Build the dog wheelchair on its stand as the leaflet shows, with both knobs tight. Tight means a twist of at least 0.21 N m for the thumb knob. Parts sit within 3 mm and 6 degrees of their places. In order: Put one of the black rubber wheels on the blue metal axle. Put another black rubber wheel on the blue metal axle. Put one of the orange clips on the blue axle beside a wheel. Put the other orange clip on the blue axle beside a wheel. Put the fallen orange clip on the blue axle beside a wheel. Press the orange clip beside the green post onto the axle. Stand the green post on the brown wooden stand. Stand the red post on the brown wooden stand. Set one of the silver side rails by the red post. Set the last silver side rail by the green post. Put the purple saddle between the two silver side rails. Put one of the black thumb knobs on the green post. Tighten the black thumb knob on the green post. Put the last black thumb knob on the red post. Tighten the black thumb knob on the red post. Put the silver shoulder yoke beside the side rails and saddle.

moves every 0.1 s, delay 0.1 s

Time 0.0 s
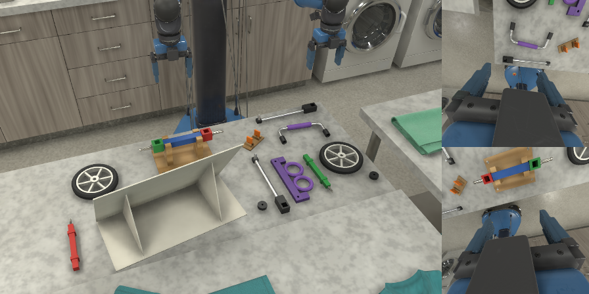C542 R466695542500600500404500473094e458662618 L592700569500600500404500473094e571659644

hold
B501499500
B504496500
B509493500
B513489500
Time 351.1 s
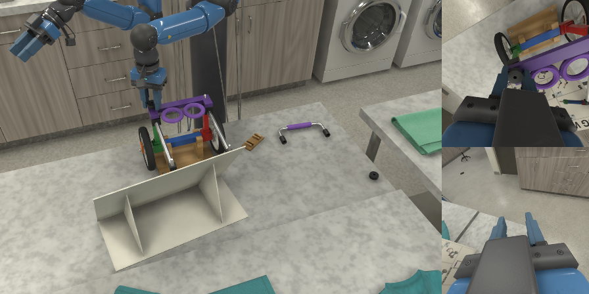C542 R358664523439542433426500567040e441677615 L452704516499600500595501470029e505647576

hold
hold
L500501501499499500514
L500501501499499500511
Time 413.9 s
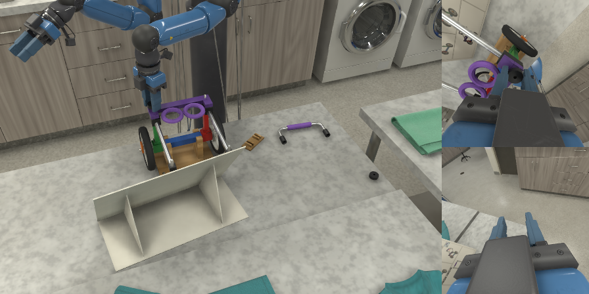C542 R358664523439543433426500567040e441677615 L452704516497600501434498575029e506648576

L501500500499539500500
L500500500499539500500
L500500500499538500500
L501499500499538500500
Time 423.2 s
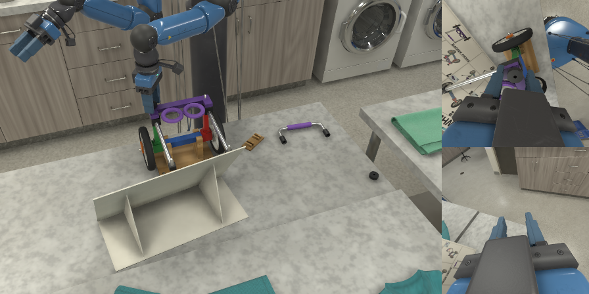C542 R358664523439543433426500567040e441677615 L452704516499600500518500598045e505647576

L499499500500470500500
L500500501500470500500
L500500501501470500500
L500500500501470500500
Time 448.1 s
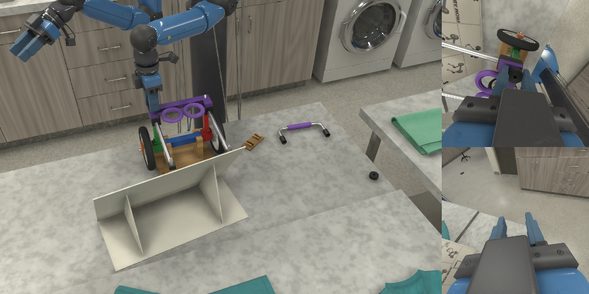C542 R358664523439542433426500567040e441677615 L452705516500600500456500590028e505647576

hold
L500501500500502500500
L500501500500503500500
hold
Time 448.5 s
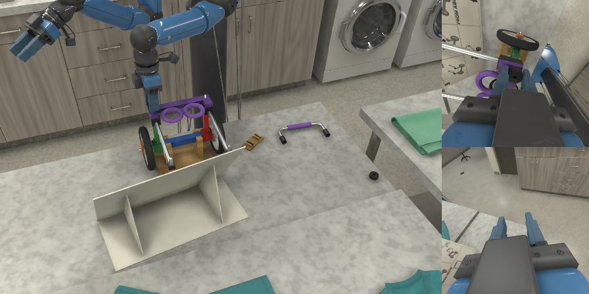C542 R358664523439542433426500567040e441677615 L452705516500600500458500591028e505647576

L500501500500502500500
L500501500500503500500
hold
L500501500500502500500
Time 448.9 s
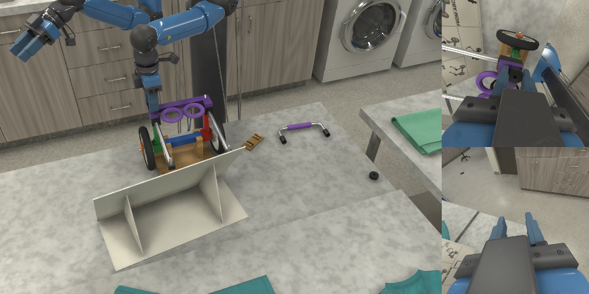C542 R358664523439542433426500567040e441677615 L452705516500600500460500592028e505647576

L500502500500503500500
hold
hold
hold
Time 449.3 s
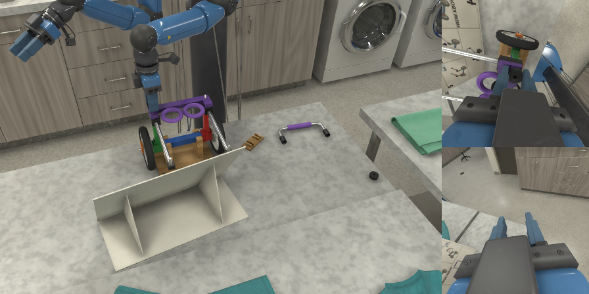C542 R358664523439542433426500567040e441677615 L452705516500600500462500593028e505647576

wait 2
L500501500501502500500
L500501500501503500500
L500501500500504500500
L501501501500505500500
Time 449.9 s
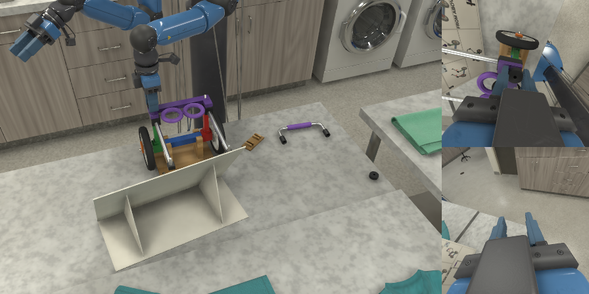C542 R358664523439542433426500567040e441677615 L452705516500600500464500593028e505647576

L501501500500505500500
L501501500501504500500
L501501500500503500500
L500501500500502500500
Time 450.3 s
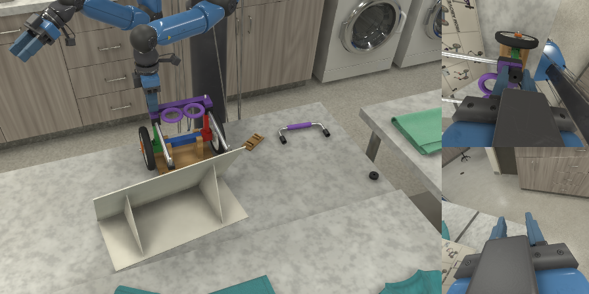C542 R358664523439543433426500567040e441677615 L452705516500600500469500595028e505647576

L500501500500502500500
L500501500500502500500
L500501500500502500500
L500501500500503500500
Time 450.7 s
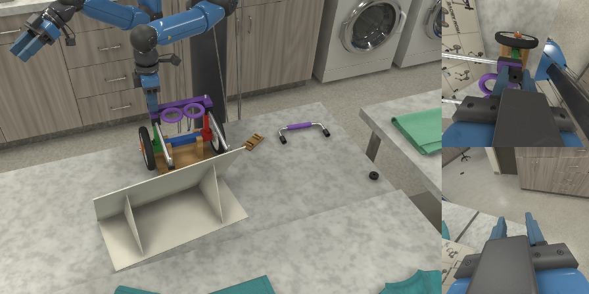C542 R358664523439542433426500567040e441677615 L452705516500600500471500596028e505647576

L500501500500504500500
L500501500500504500500
L500501500500504500500
L500501500500504500500
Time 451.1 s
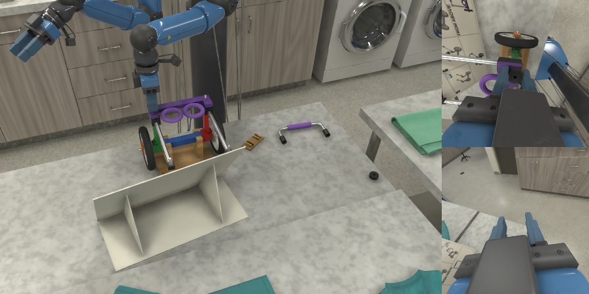C542 R358664523439542433426500567040e441677615 L452705516500600500475500597028e505647576

L500501500500504500500
L500501500500505500500
L500501500500505500500
L500501500500504500500
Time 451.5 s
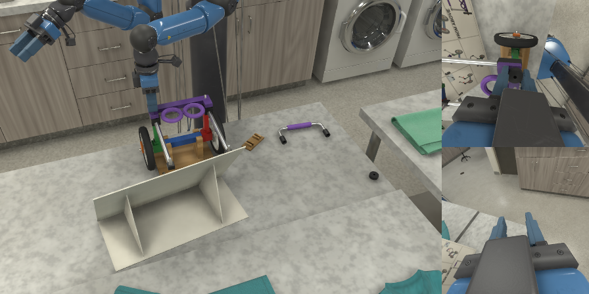C542 R358664523439542433426500567040e441677615 L452705516500600500480500598028e505647576

hold
hold
hold
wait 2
L501501500501503500500
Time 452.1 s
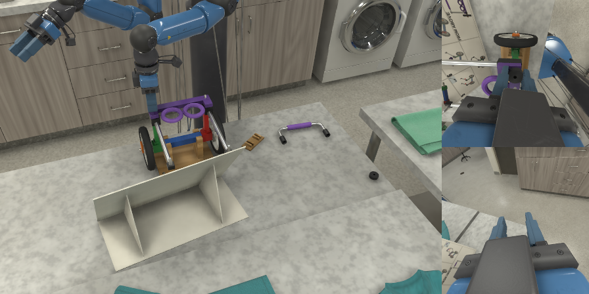C542 R358664523439542433426500567040e441677615 L452705516500600500482500598028e505647576

L501501500500505500500
L501501500500506500500
L501501500500506500500
L501501500500507500500
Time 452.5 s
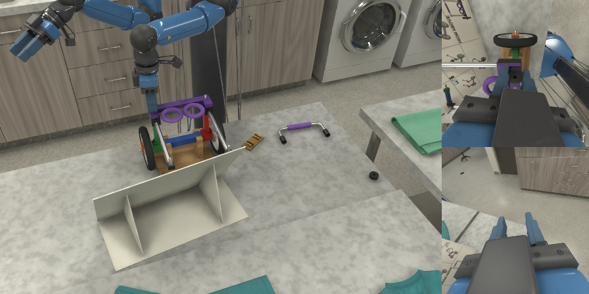C542 R358664523439543433426500567040e441677615 L452705516500600500487500599028e505647576

L500501500500507500500
L500501500500505500500
L501501500500503500500
L501501500500503500500
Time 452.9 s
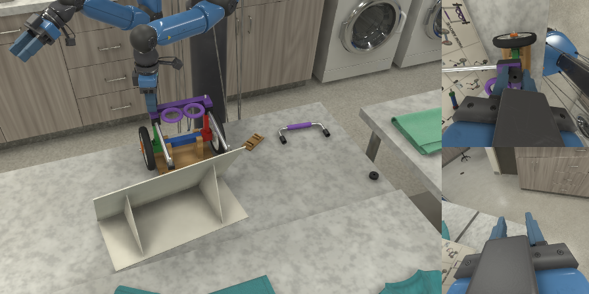C542 R358664523439542433426500567040e441677615 L452705516500600500495500600028e505647576

L501501500500503500500
L500501500500503500500
L500501500500503500500
L501501500500503500500
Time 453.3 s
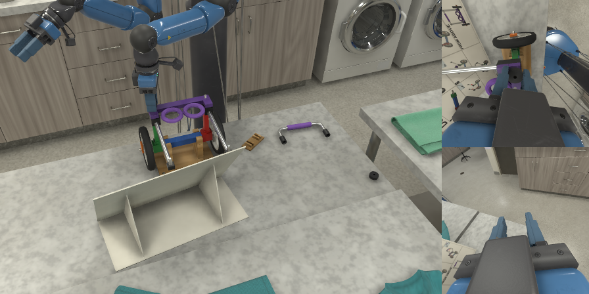C542 R358664523439543433426500567040e441677615 L452705516500600500498500600028e505647576

L501501500500503500500
L501501500500503500500
L501501500500503500500
L501501500500503500500
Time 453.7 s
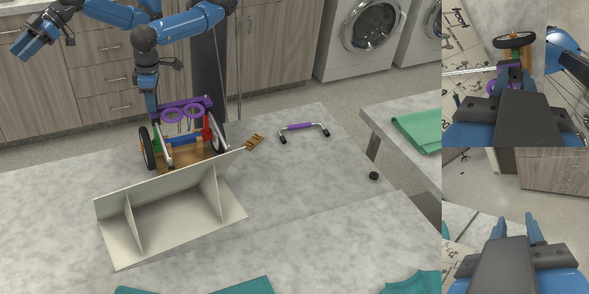C542 R358664523439543433426500567040e441677615 L452705516500600500501500600028e505647576

L501501500500503500500
L500501500500505500500
L500501500500506500500
L501501500500507500500
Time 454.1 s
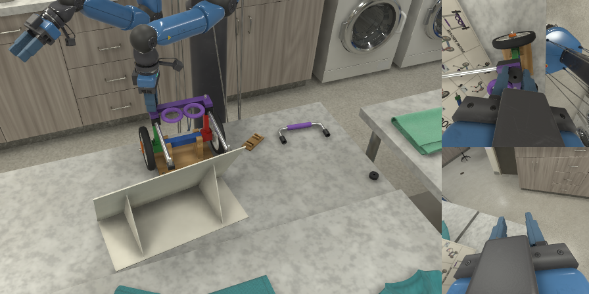C542 R358664523439543433426500567040e441677615 L452705516500600500505500600028e505647576

L501501499500507500500
L501501499500506500500
L501501499500506500500
L501501499500505500500
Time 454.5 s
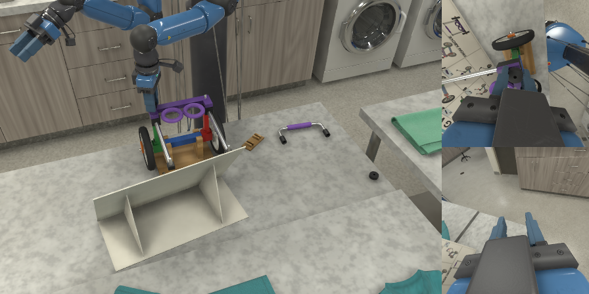C542 R358664523439543433426500567040e441677615 L452705516500600501513499599028e505647576

L501500500500505500500
L501501500500505500500
L501501500500504500500
hold
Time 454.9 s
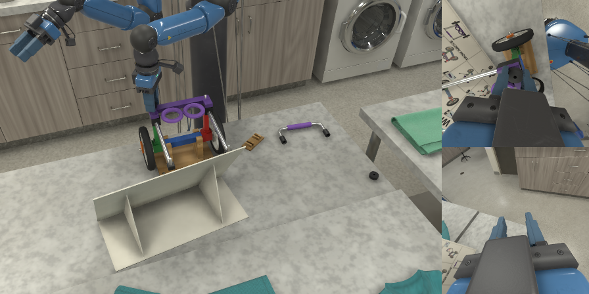C542 R358664523439543433426500567040e441677615 L452705516500600501519499598028e505647576

hold
hold
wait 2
L500500500500504500500
L500500500500507500500
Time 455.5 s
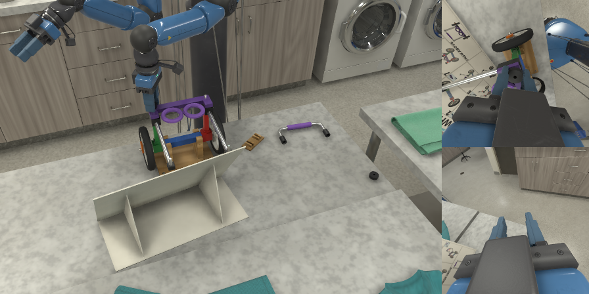C542 R358664523439543433426500567040e441677615 L452705516500600501520499598028e505647576

L500500500500509500500
L500500500500509500500
L500500500500507500500
L500500500500506500500
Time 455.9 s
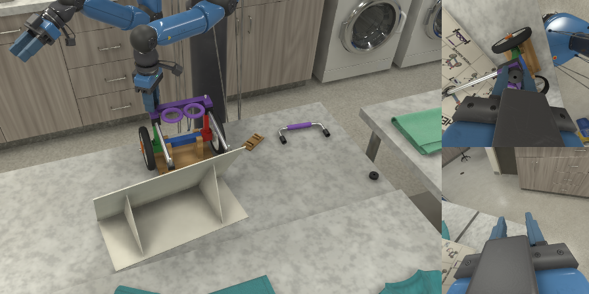C542 R358664523439543433426500567040e441677615 L452705516500600501531499595028e505647576

L500500500500505500500
L500500500500504500500
L500500500500504500500
L500500500500504500500
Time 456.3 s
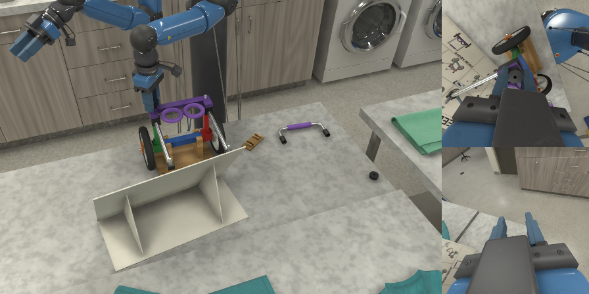C542 R358664523439543433426500567040e441677615 L452705516500600501536499593028e505647576

L500500500500504500500
L500500500500504500500
L500500500500504500500
L500500500500504500500
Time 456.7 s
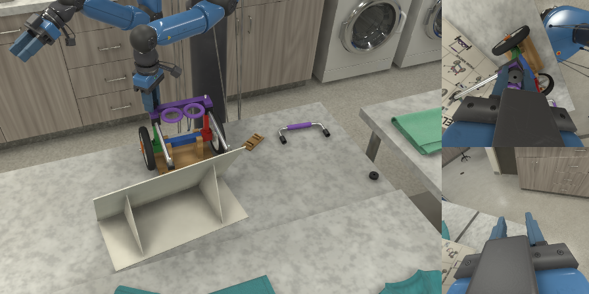C542 R358664523439543433426500567040e441677615 L452705516500600501541499591028e505647576

L500501500500504500500
L500501500500504500500
L500501500500504500500
L500501500500505500500
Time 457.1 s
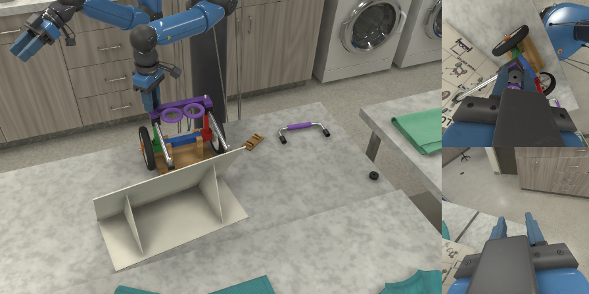C542 R358664523439542433426500567040e441677615 L452705516500600501544499590028e505646576

L500501500500505500500
L500501500500504500500
L500501500500504500500
L500501500500504500500
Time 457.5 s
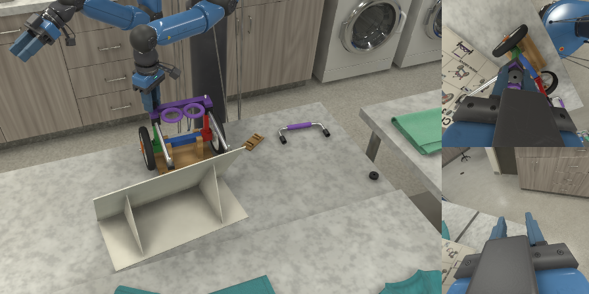C542 R358664523439542433426500567040e441677615 L452705516500600501549500587028e505647576

L500501500500504500500
L500501500500504500500
L500501500500504500500
L500501500500504500500
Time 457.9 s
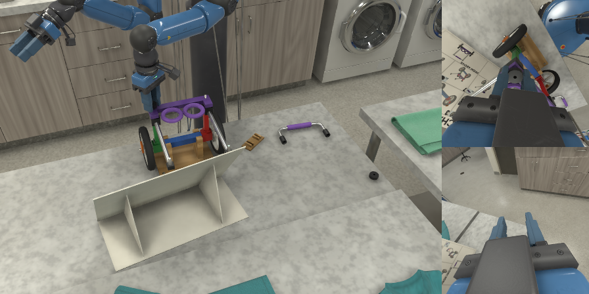C542 R358664523439542433426500567040e441677615 L452705516500600501553500585028e505647576

L500501500500504500500
L500501500500505500500
L500501500500505500500
L500501500500504500500
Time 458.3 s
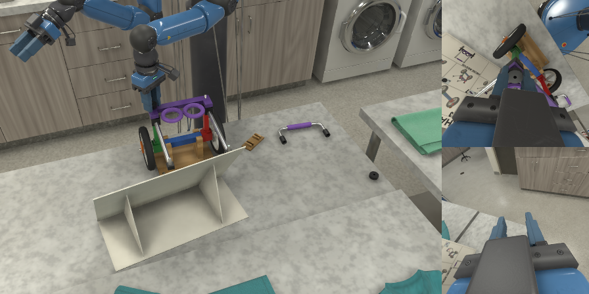C542 R358664523439542433426500567040e441677615 L452705516500600501557500582028e505647576

L500501500500504500500
L500501499500504500500
L500501499500504500500
L500501500500504500500
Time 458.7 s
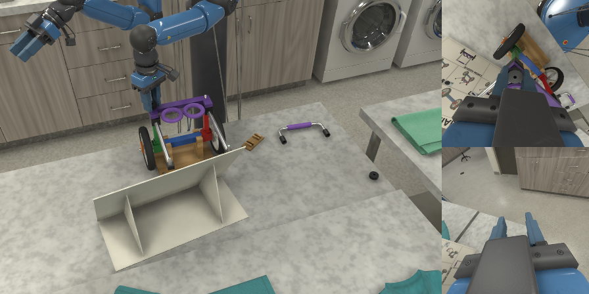C542 R358664523439542433426500567040e441677615 L452705516500600501560499580028e505646576

L500501500500504500500
L500501499500505500500
L500501499500505500500
L500501500500504500500
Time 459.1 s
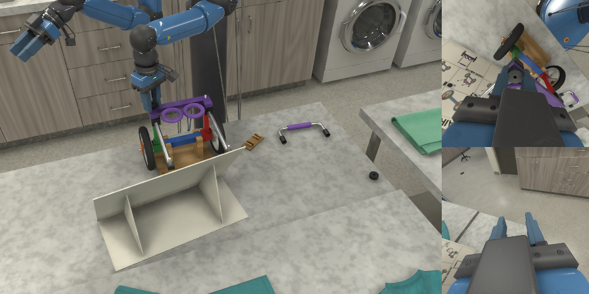C542 R358664523439542433426500567040e441677615 L452705516500600501564499577028e505646576

L500501500499504500500
L500501499500504500500
L500501499500504501500
L500501500500504501500
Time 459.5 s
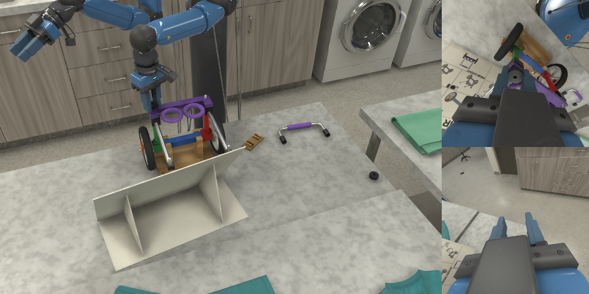C542 R358664523439542433426500567040e441677615 L452705516500600501567499574028e505646576

L500501500500504500500
L500501500500504500500
L500501500500504500500
L500501500500504500500
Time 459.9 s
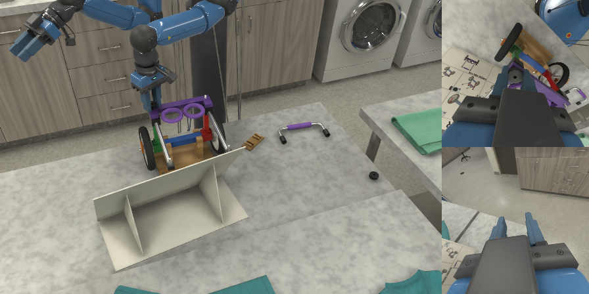C542 R358664523439542433426500567040e441677615 L452705516500600501570500571028e505646576

L500501500500504500500
L500501500500504500500
L500501500500504500500
L500500500500499500500
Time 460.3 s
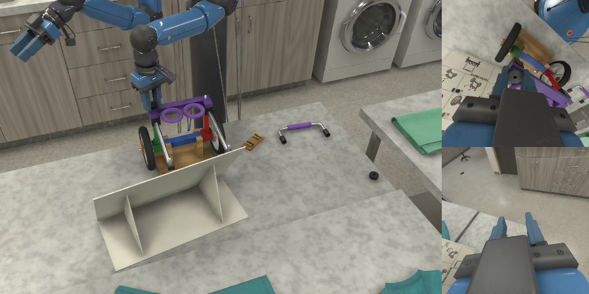C542 R358664523439542433426500567040e441677615 L452705516500600501573500568028e505646576

hold
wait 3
L500500500500501500500
hold
L500500500500502500500
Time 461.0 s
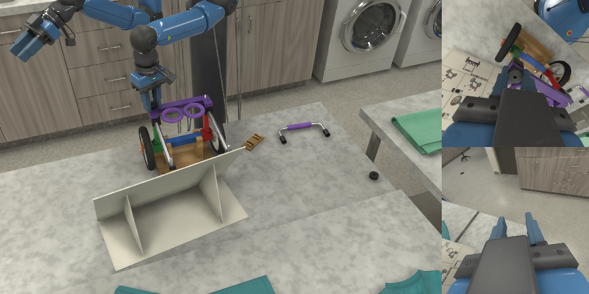C542 R358664523439543433426500567040e441677615 L452705516500600501573500568028e505646576

hold
L500500500500503500500
hold
L500500500500503500500
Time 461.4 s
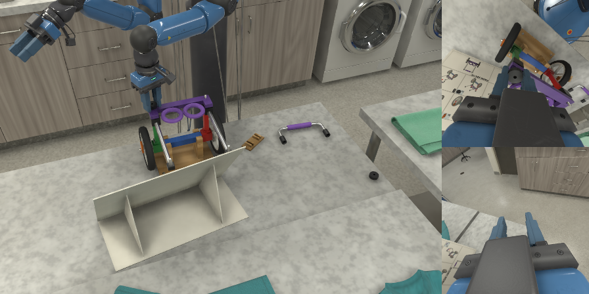C542 R358664523439542433426500567040e441677615 L452705516500600501574500567028e505646576

hold
L500500500500502500500
hold
hold
hold
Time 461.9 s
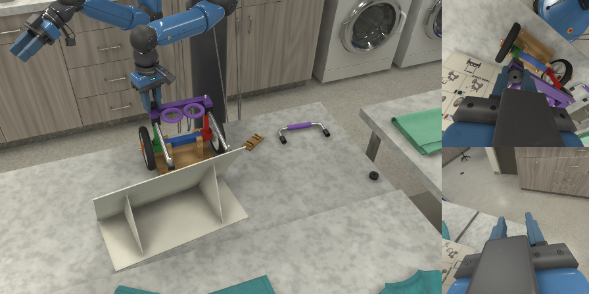C542 R358664523439543433426500567040e441677615 L452705516500600501576500566028e505646576

L500500500500499500500
L500500500500497500500
L500499500500497500500
L500499501500497500500
hold
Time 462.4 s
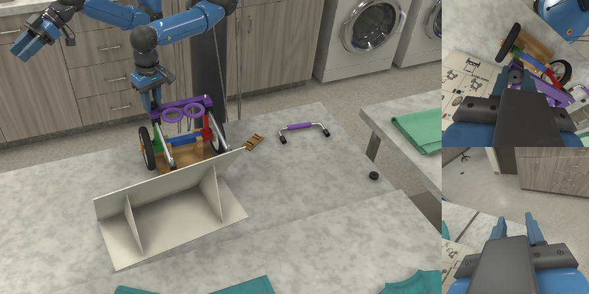C542 R358664523439543433426500567040e441677615 L452705516500600501574500567028e505646576

hold
L500498501
L500497500
L500496500
hold
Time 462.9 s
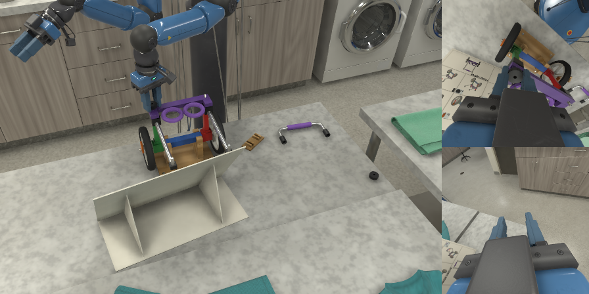C542 R358664523439543433426500567040e441677615 L452704516499600501573500568028e505647576

L500496501
L500496501
L500497501
L500497500
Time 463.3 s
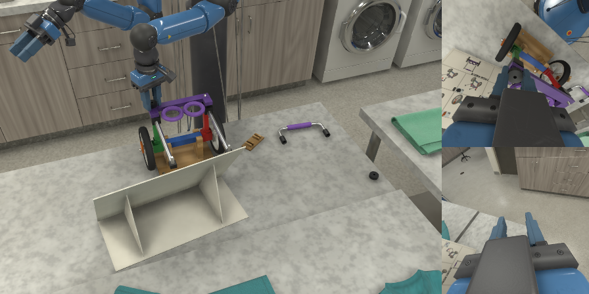C542 R358664523439543433426500567040e441677615 L452703516499600501573500568028e505647576

L500497500
hold
hold
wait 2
L499500500500501500500
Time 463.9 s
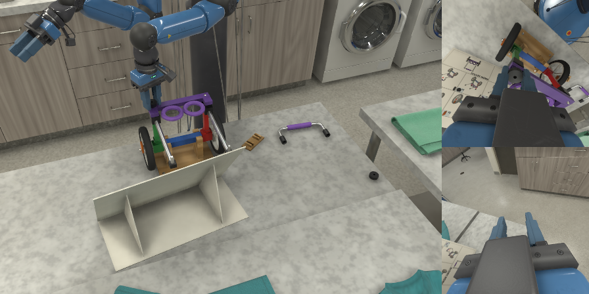C542 R358664523439543433426500567040e441677615 L452703516499600501573500568028e505646576

L499501500
L500501500
L500502500
L500502500
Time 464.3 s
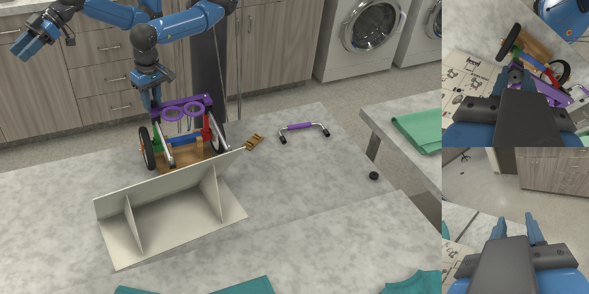C542 R358664523439542433426500567040e441677615 L452703516499600501573500568028e505646575

L500501501
L499501501
L499501501
L499500500
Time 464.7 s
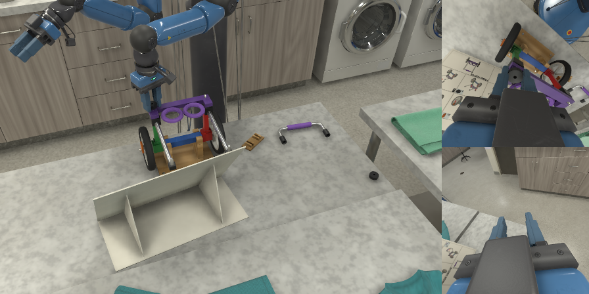C542 R358664523439543433426500567040e441677615 L452705516500600501574500568028e505646576

L500500500
L500501500
hold
L500502501
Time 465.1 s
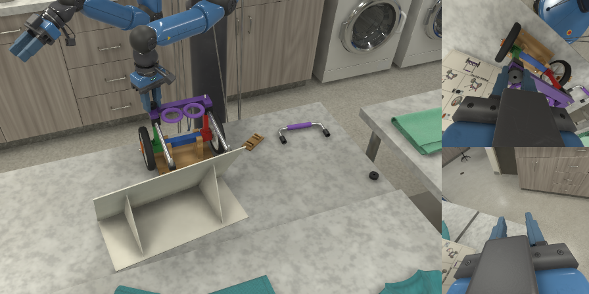C542 R358664523439542433426500567040e441677615 L452705516500600501573499568028e505646575

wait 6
L501503500
hold
hold
L500504500
hold
L500505501
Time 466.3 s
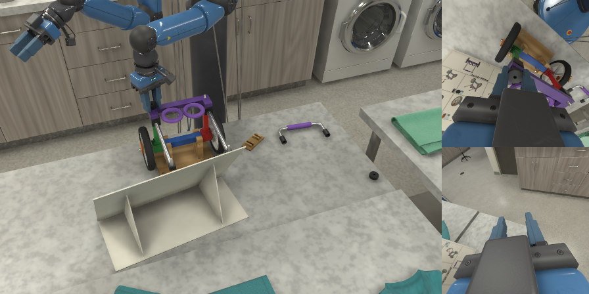C542 R358664523439542433426500567040e441677615 L452705516500600501573499568028e504646575

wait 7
L501505500
hold
L501506500
hold
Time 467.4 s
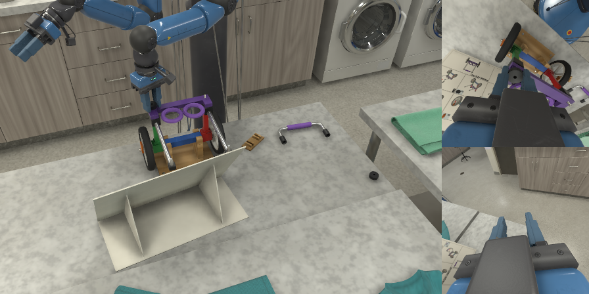C542 R358664523439542433426500567040e441677615 L452705516500600501573499568028e504646575

L500507501
hold
hold
L501508500
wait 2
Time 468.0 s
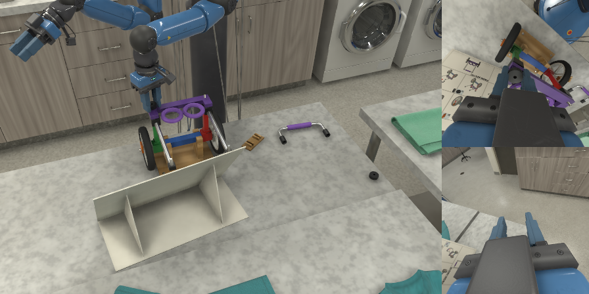C542 R358664523439542433426500567040e441677615 L452705516500600501573500568028e504646575

hold
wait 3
L501506501
L501505501
L501503501
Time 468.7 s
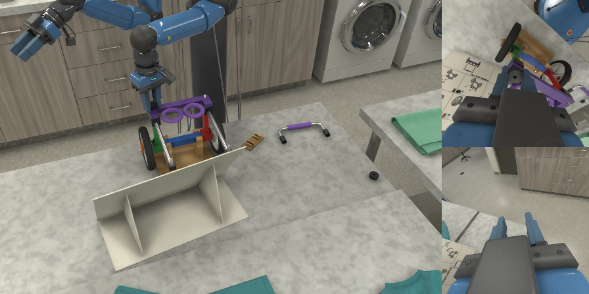C542 R358664523439542433426500567040e441677615 L452705516499600501573500568028e505646575

L502501501
hold
hold
L501501501
hold
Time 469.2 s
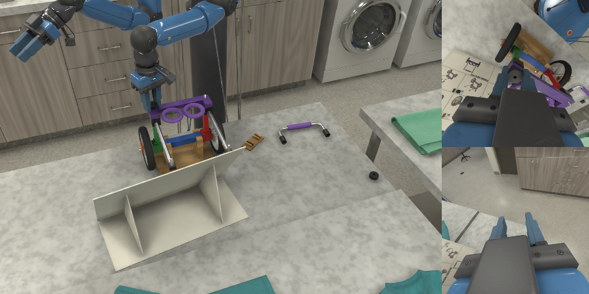C542 R358664523439543433426500567040e440677615 L452705516499600501573500568028e505647576

hold
L501500500
L501499500
L501498500
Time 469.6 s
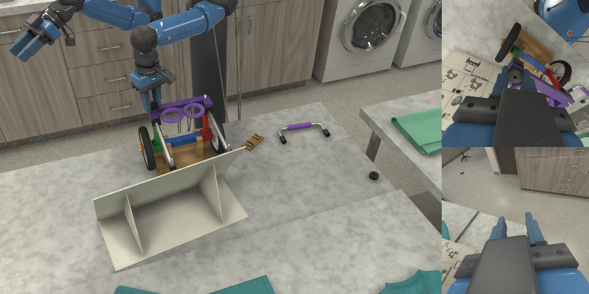C542 R358664523439543433426500567040e440677615 L452705516499600501573500568028e505647576

L501497501
L501495501
L500493501
L500493501
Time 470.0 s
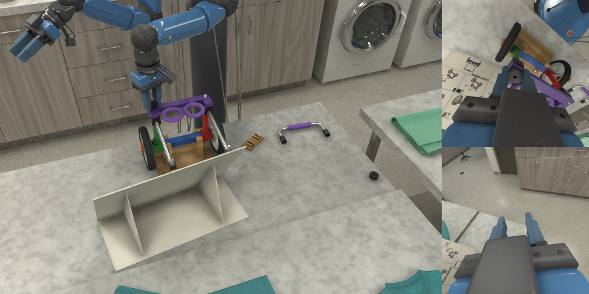C542 R358664523439543433426500567040e441677615 L452704516499600501573500568028e505647576

L500494501500500499500
L500494501
L500494500
L501494500
